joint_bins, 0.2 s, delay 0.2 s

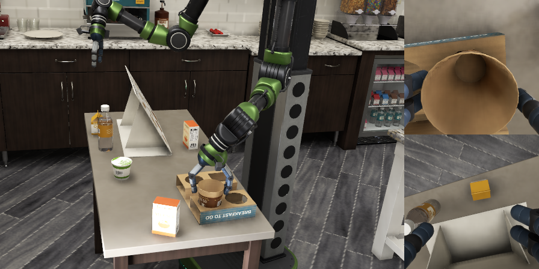R joints 25 19 99 45 -107 105, 566 -358 326, 9 0 -100, -41 -91 -4, 79, tips 0 -48 146, 12 48 147, -12 47 147. L joints 36 -3 88 37 -66 113, 434 405 96, 0 0 -100, 93 -37 0, 81, tips 0 49 145, 12 -49 147, -12 -49 147. Torso joints 822. Base. Camera 1110 1503 811, -46 -80 -38, -88 48 6

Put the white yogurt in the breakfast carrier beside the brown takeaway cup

128 128 128 128 128 128 159 128 128 128 128 128 128 128 128 128 128 126 140 126 120 134 178 128 128 128 128 128 128 128 128 128 128 128 128 128
